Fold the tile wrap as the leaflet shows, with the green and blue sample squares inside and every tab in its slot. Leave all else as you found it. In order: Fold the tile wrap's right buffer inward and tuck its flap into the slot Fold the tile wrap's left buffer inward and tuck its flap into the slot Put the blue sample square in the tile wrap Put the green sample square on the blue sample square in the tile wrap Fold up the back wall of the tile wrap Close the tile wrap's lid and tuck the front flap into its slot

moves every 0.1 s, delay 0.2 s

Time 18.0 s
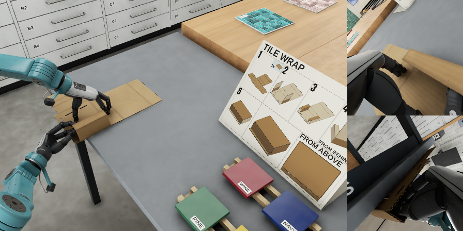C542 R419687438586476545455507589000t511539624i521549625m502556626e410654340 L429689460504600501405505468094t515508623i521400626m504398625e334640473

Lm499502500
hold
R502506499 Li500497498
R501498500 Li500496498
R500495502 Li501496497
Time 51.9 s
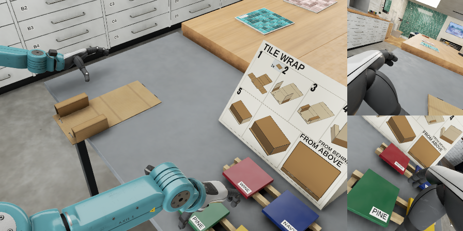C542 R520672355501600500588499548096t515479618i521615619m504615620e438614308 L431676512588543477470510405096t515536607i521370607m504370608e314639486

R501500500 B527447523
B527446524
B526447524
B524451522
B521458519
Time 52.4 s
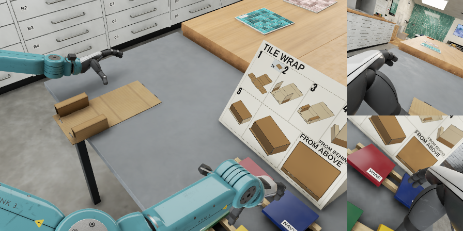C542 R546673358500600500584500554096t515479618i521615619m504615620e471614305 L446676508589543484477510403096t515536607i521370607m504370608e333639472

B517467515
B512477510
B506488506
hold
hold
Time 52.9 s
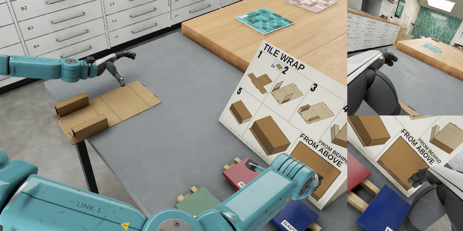C542 R572673364500600500580500560096t515479618i521615619m504615620e497614306 L460676506590543491485510402096t515536607i521370607m504370608e348639463

hold
hold
hold
hold
hold
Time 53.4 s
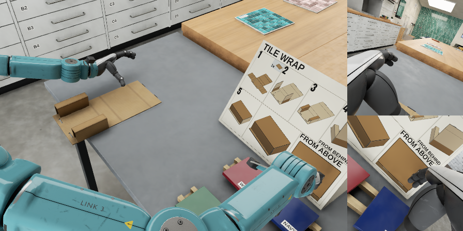C542 R573673365500600500580500561096t515479618i521615619m504615620e498614306 L460676506590543491485510402096t515536607i521370607m504370608e348639463

R502513497
R504526494
R503529496
R501523499
R500517500
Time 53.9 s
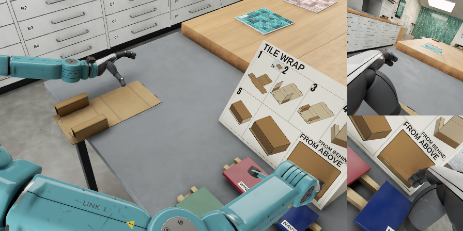C542 R574680363500600500579500561096t515479618i521615619m504615620e498616307 L460676506590543491485510402096t515536607i521370607m504370608e349639462

R500512500500501499500
R500507500
hold
hold
hold
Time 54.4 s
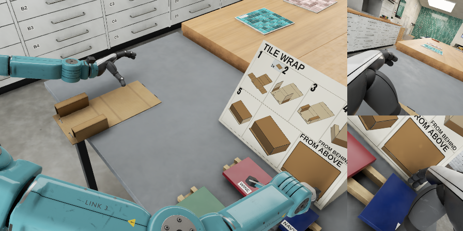C542 R574687363501600501580499560096t515479618i521615619m504615620e497620310 L460676506590543491485510402096t515536607i521370607m504370608e349639462

hold
Rt500505502i500499501m500498501
Rt500510505i500493505m500492505
Rt500513506i500489506m500489505
Rt500511504i500486505m500488503
Rt500504501i500496501m500501499
Rt500514503i500493502m500500499
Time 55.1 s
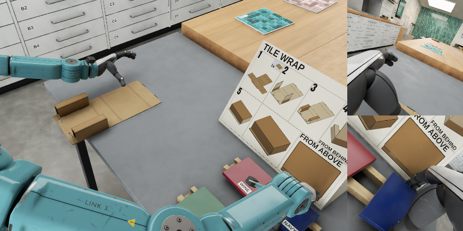C542 R574687363501600500580499560096t515488623i521606624m504606625e497620310 L460676506590543491485510402096t515536607i521370607m504370608e349639462

Rt501529504i500484504m500495501
Rt501538502i499476504m500489501
R501499500i499475504
R501492500t502541501i499469504m500485501
R500482500t502539502
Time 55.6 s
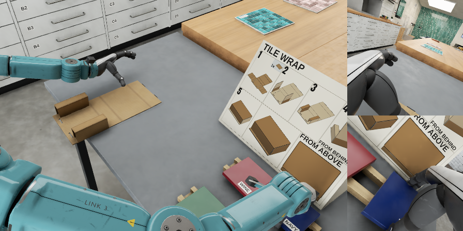C542 R574686363501600500580499560096t515493624i521605624m504604624e497620310 L460676506590543491485510402096t515536607i521370607m504370608e349639462

R499469501500500500500
R494462504i499471504m500487501
R477470516t502542502
R458485527
R446495533
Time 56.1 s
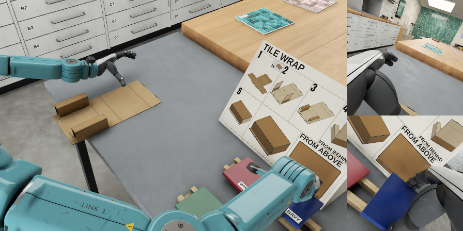C542 R572674365501600500580499560096t515492624i521603625m504603625e498616306 L460676506590543491485510402096t515536607i521370607m504370608e349639462

R443498534e499499494
R443499535e500502502
R444500536e500507509
R444500537e501511516
R445499536e501513521
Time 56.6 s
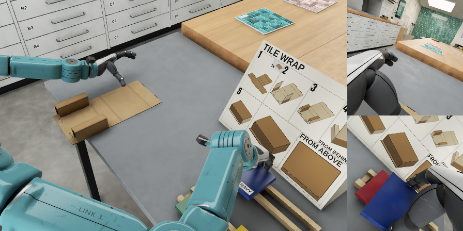C542 R544671383501600500580499560096t515492624i521603625m504603625e497614300 L460676506590543491485510402096t515536607i521370607m504370608e349639462

R445499536e500515526
R445500535e498517531
R444501535500501501500e496518536
R443502536e494518540
R443500536500500500500e491517544
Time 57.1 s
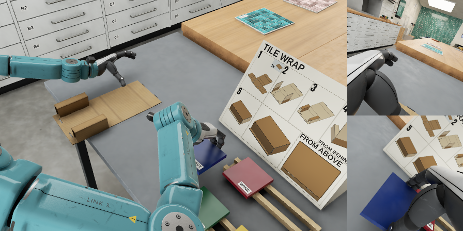C542 R514672402501600500580499560096t515492624i521603625m504603625e497622312 L460676506590543491485510402096t515536607i521370607m504370608e349639463

R443500535e488517546
R444500535e484515548
R445500535e480514549
R445499535e476511550
R445498535e472508550
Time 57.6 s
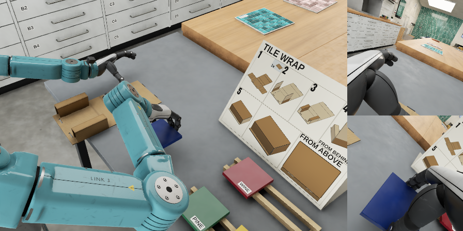C542 R484672421501600500581499559096t515492624i521603625m504603625e491631335 L460676506590543491485510402096t515536607i521370607m504370608e349639462

R445497536e468504550
R446499536e464502548
R452505532e465502539
R463510524e470503527
R479508513e482502514
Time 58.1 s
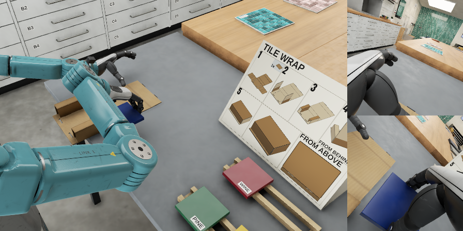C542 R456672440501600500581500559096t515492624i521603625m504603625e476635362 L460676506590543491485510402096t515536607i521370607m504370608e349639463

hold
hold
hold
B499502500
R500499500500501500500 B497509500
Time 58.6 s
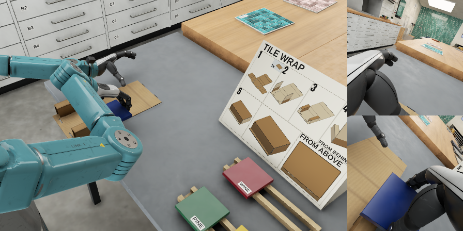C542 R448675445501600500581499559096t515492624i521603625m504603625e467636369 L460676506590543491485510402096t515536607i521370607m504370608e349639462

B492523500
B487537500
B484545499
B484546499
B486540500
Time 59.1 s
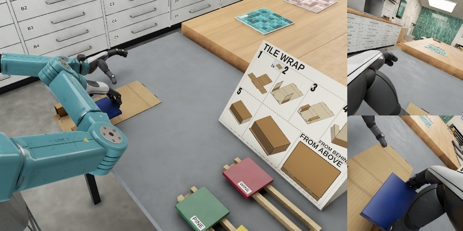C542 R440675449500600500581500558096t515492624i521603625m504603625e458636373 L452676509590543491485510402096t515536607i521370607m504370608e340639466

B491527500
B496511500
Rt501542502i499471504m501487501
hold
hold
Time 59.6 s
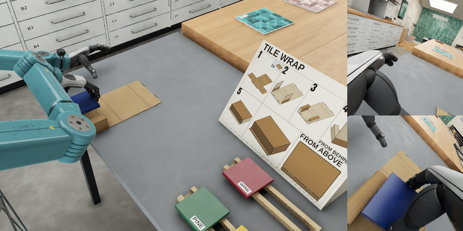C542 R421675457501600500581499558096t515492624i521603625m504603625e440636381 L433676518590543491485510402096t515536607i521370607m504370608e322639474

hold
hold
hold
R498510498
R495520497
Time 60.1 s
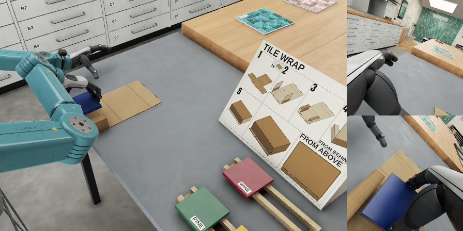C542 R422675457501600500581499558096t515492624i521603625m504603625e441636380 L434676517590543491485510402096t515536607i521370607m504370608e323639474

R496526498
R499526500
R500522500
R500515499
R500507499
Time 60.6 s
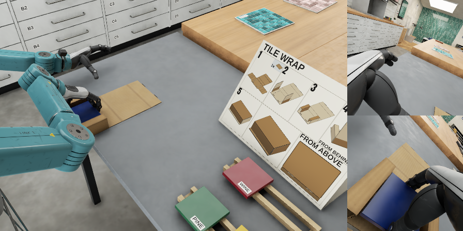C542 R421686456501600500581500558096t515492624i521603625m504603625e439640378 L434676517590543491485510402096t515536607i521370607m504370608e322639474

R500502500
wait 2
R500500500t501531503i498478504m501490501
Rt500510502i499493502m500497500
Rt500499500i500501500m500501500
Rt500499500m500501500
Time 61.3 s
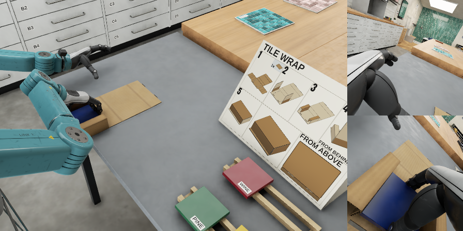C542 R421689456501600500581499558096t515492624i521604625m504603625e438641378 L434676517590543491485510402096t515536607i521370607m504370608e322639474

Rt500499500i500501500m500502500
Rt500499500i500502500m500503500
Rt500494498i500505498m500507498
Rt501490494i500510494m500513493
Rt501491495i500508495m500514493
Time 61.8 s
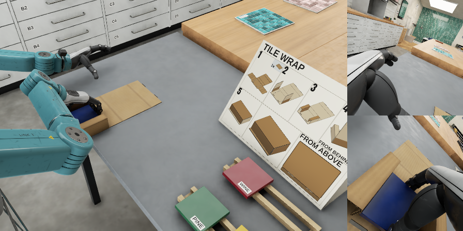C542 R421689456501600500581499558096t514489623i521606624m504604625e438641378 L434676517590543491485510402096t515536607i521370607m504370608e322639474

Rm500506497
Rm500500501
hold
hold
Rm500499500
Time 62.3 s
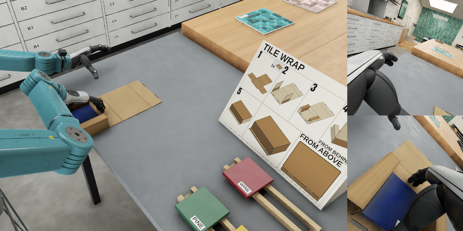C542 R421689456501600500581499558096t515480619i521615619m504617620e438641378 L434676517590543491485510402096t515536607i521370607m504370608e322639474

R500498500
R500488500
R500476499e507490504
R502464498
R507459494
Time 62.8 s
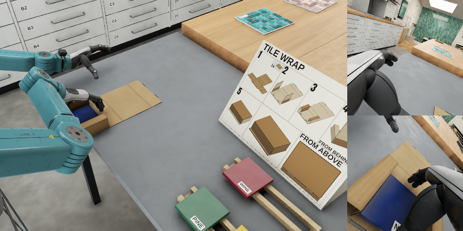C542 R421686456501600500581499558096t515479618i521615619m504615620e438641378 L434676517590543491485510402096t515536607i521370607m504370608e322639474

R523468480
R539481464e537495466
R548493454e541497452
R550499452500499501500e538497444
R551501452e534494439
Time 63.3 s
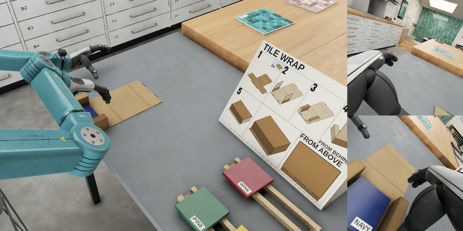C542 R432670445501600501581499558096t515479618i521615619m504615620e449636372 L434676517590543491485510402096t515536607i521370607m504370608e322639474

R553499453e529488438
R553500453499500500500e523484437
R552502453e517480437
R552500452
R553498451500499500500
